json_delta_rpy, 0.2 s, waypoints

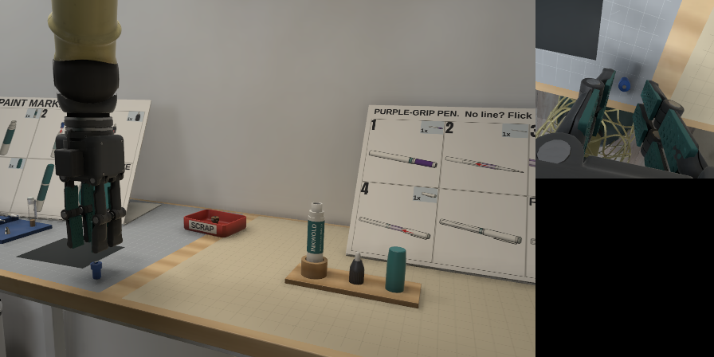R 428 184 69, 0 0 -100, 50 -86 0, 34. Camera 272 -453 269, 59 79 -18, 81 -59 2

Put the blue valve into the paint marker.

{"arm": {"position": {"x": -1.1, "y": 0.1, "z": -12.2}, "grip": 0.33}}
